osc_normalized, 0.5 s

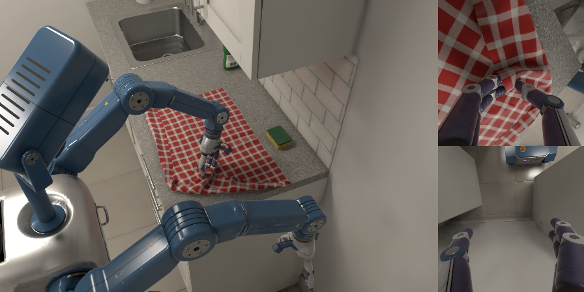R 659 -225 1014, 0 0 -100, 0 100 0, 126, tips 0 -75 146, 12 74 147, -12 74 147. L 563 252 940, -28 -20 -94, -77 -54 34, 11, tips 0 15 146, 12 -12 147, -12 -15 147. Camera 253 -686 2095, 25 65 -72, 93 -38 -2

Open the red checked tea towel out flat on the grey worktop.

[0.000, 0.000, 0.000, 0.000, 0.000, 0.000, -1.00, 0.000, 0.000, 0.000, 0.000, 0.000, 0.000, 0.000, 0.000, 0.000, 0.000, 0.000, 0.000, 0.000, 0.000, 0.000, 1.00, 0.000, -0.050, 0.001, 0.000, 0.059, -0.003, 0.000, 0.056, -0.003]
